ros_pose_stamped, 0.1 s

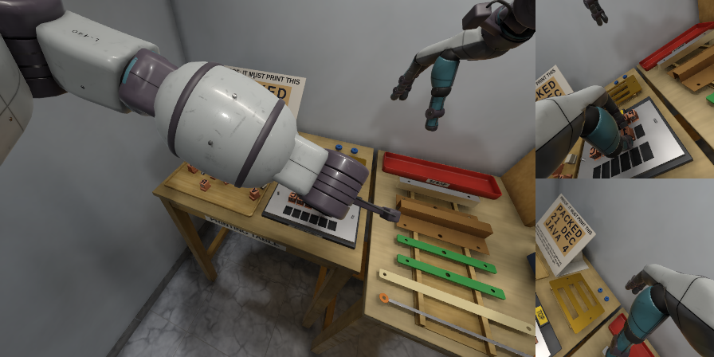R 685 -369 257, 0 0 -100, 100 0 0, 119, tips 21 -14 152, 30 130 154, 6 130 154. L 566 -177 50, 9 -2 -100, -92 38 -9, 5, tips 22 -41 153, 24 -75 155, 9 -56 78. Base. Head -3 46. Camera 244 -4 487, 70 -3 -72, -5 -100 0
right_pose: {position: {x: 0.6848, y: -0.3691, z: 0.2570}, orientation: {x: 0.707, y: 0.707, z: 0.000, w: 0.000}}
right_gripper: {position: 0.1190}
right_thumb: {thumb_x: 0.0213, thumb_y: -0.0135, thumb_z: 0.1519}
right_index: {index_x: 0.0299, index_y: 0.1296, index_z: 0.1536}
right_middle: {middle_x: 0.0057, middle_y: 0.1302, middle_z: 0.1545}
left_pose: {position: {x: 0.5662, y: -0.1771, z: 0.0505}, orientation: {x: -0.554, y: 0.831, z: -0.034, w: 0.031}}
left_gripper: {position: 0.0048}
left_thumb: {thumb_x: 0.0223, thumb_y: -0.0405, thumb_z: 0.1528}
left_index: {index_x: 0.0237, index_y: -0.0751, index_z: 0.1547}
left_middle: {middle_x: 0.0089, middle_y: -0.0563, middle_z: 0.0782}
base: {forward: 0.0000, left: 0.0000, turn_left: 0.000}
head: {pan: -0.050, tilt: 0.800}

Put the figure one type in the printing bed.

right_pose: {position: {x: 0.6846, y: -0.3689, z: 0.2573}, orientation: {x: 0.707, y: 0.707, z: 0.000, w: 0.000}}
right_thumb: {thumb_x: 0.0213, thumb_y: -0.0134, thumb_z: 0.1520}
right_index: {index_x: 0.0300, index_y: 0.1295, index_z: 0.1536}
left_pose: {position: {x: 0.5670, y: -0.1770, z: 0.0483}, orientation: {x: -0.554, y: 0.831, z: -0.027, w: 0.028}}
left_gripper: {position: 0.0000}
left_thumb: {thumb_x: 0.0237, thumb_y: -0.0532, thumb_z: 0.1492}
left_index: {index_x: 0.0257, index_y: -0.0620, index_z: 0.1506}
left_middle: {middle_x: 0.0089, middle_y: -0.0563, middle_z: 0.0781}
base: {forward: -0.0001, left: 0.0001, turn_left: 0.000}
